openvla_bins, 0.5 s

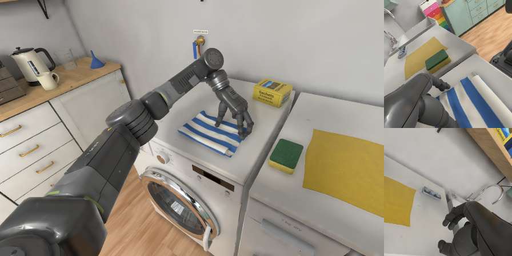R 424 143 141, 33 62 72, 76 -62 18, 28, tips 15 25 124, 24 68 125, 6 68 125, -10 40 66, -21 39 59. L 127 3 609, 2 84 54, -76 -34 55, 86, tips 15 4 125, 23 -95 127, 6 -99 125, -10 -40 66, -21 -39 60. Head 36 32. Camera 425, -10 -77 -63

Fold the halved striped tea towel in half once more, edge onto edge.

128 128 128 128 128 128 74 128 128 128 128 128 128 128 128 128 128 128 128 128 128 128 129 135 134 128 129 129 196 128 122 129 128 130 129 128 131 128 128 128 127 128 128 127 128 128
